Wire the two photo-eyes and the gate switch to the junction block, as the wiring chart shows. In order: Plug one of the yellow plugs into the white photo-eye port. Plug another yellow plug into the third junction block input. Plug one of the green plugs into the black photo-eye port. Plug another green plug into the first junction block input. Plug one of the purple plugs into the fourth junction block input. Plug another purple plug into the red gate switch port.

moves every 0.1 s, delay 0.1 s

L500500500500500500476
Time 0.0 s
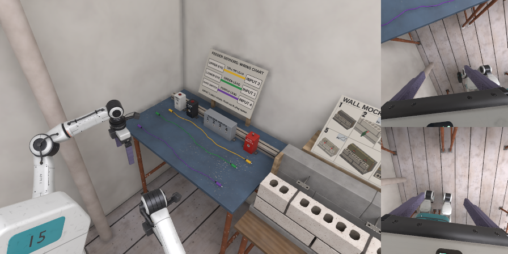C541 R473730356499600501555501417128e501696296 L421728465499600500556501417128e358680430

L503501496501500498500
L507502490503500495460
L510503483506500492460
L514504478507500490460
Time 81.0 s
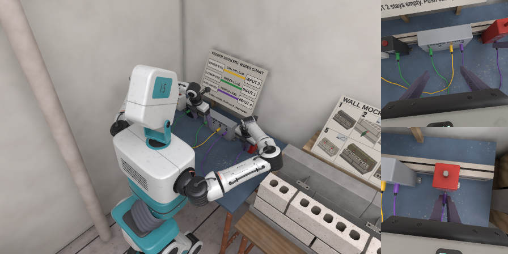C541 R580770513513595529570512430013e578688422 L514744545521596521571500429109e429680551

L465499505
L474500503
L486500502
hold
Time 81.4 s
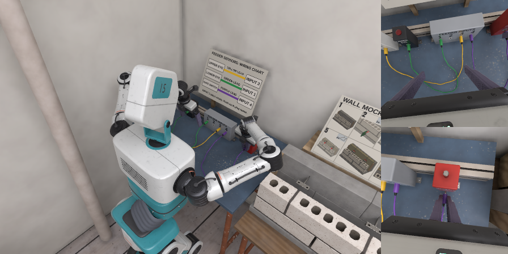C541 R580770513513595529570512430013e578688422 L499743547520596521571500429128e414682552

hold
hold
hold
R499500501
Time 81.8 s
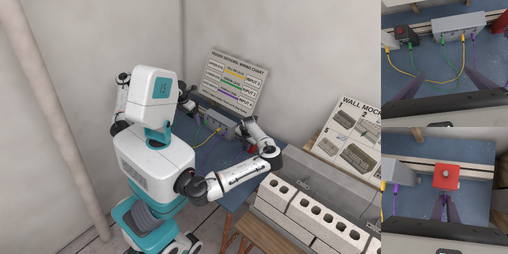C541 R580770513513595529570512430013e578688422 L498743548520596521571501429128e413682552

R500500502
R502500503
R503500503
R503500503
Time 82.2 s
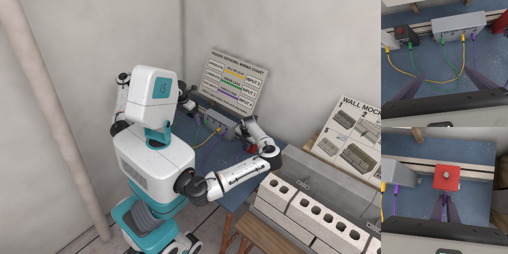C541 R580769514513595529570512430013e578689423 L498743548519596521571501429128e413682552

R504500504
R505500505
R505500505
R506500506
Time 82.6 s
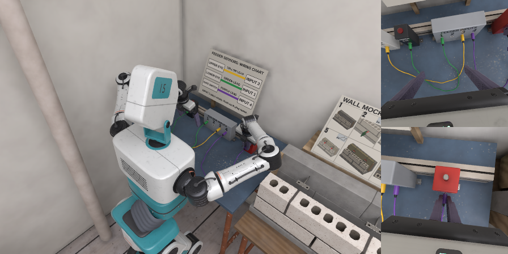C541 R581769515512595528570512430013e577689424 L498743548520596521571501429128e413682552

R507500507
R507500507
R506500506
hold
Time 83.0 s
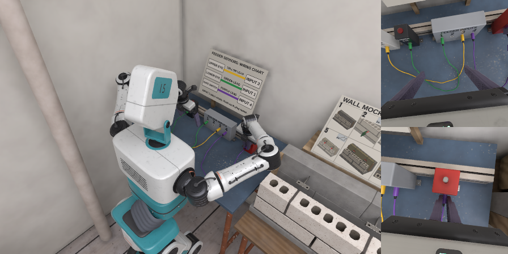C541 R582769516512595527570512430013e577690425 L497743547520596521571501429128e413682552

hold
R504500504
R503500503
R502500502
